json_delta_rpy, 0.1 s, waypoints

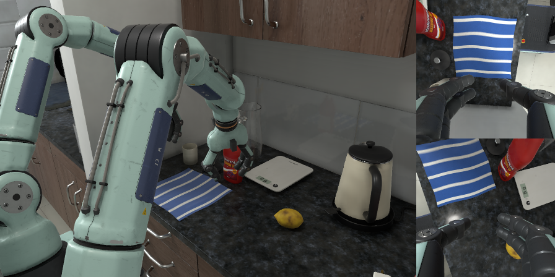R 620 101 1002, 21 18 -96, 92 -36 14, 51, tips 0 -41 177, 15 33 178, -15 33 178. L 587 393 1020, 0 -4 -100, -99 -14 0, 49, tips 0 39 177, 15 -32 178, -15 -32 178. Camera -24 -586 1545, 58 70 -42, 76 -65 -4

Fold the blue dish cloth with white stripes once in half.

{"right": {"position": {"x": -13.3, "y": 39.4, "z": -26.8}, "rotation": {"roll": -3.4, "pitch": 3.5, "yaw": 7.7}, "grip": 0.28, "thumb": {"thumb_x": 0.0, "thumb_y": 7.0, "thumb_z": -2.0}, "index": {"index_x": 0.0, "index_y": -6.4, "index_z": -1.5}, "middle": {"middle_x": 0.0, "middle_y": -7.0, "middle_z": -1.5}}, "left": {"position": {"x": 9.2, "y": 5.3, "z": -32.3}, "rotation": {"roll": 0.0, "pitch": -0.4, "yaw": -1.3}, "grip": 0.28, "thumb": {"thumb_x": 0.0, "thumb_y": -5.2, "thumb_z": -0.6}, "index": {"index_x": 0.0, "index_y": 0.8, "index_z": 0.0}, "middle": {"middle_x": 0.0, "middle_y": 0.8, "middle_z": 0.0}}}
